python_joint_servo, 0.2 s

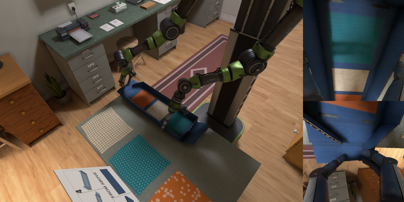R joints 30 30 44 -18 -91 -40, 545 -500 39, 28 2 -96, 93 23 27, 41, tips 0 -30 145, 12 28 146, -12 28 147. L joints -38 15 63 -33 -50 -124, 522 -60 31, 1 -1 -100, 100 5 1, 126, tips 0 102 127, 12 -104 127, -12 -104 127. Torso joints 788. Base. Camera 1008 342 950, -40 -50 -77, -72 69 -7
right.servo_j([0.518, 0.522, 0.771, -0.310, -1.583, -0.693])
right.gripper.move(0.041)
right.move_thumb(0.000, -0.030, 0.145)
right.move_index(0.012, 0.028, 0.146)
right.move_middle(-0.012, 0.028, 0.147)
left.servo_j([-0.655, 0.267, 1.104, -0.580, -0.875, -2.166])
left.gripper.move(0.126)
left.move_thumb(0.000, 0.102, 0.127)
left.move_index(0.012, -0.104, 0.127)
left.move_middle(-0.012, -0.104, 0.127)
torso.move(0.788)
base.move(0.000, 0.000, 0.000)

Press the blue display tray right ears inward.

right.servo_j([0.515, 0.530, 0.752, -0.312, -1.576, -0.688])
right.gripper.move(0.042)
right.move_index(0.012, 0.029, 0.146)
right.move_middle(-0.012, 0.029, 0.146)
left.servo_j([-0.656, 0.271, 1.080, -0.591, -0.862, -2.150])
left.move_thumb(0.000, 0.097, 0.132)
left.move_index(0.012, -0.100, 0.130)
left.move_middle(-0.012, -0.100, 0.130)
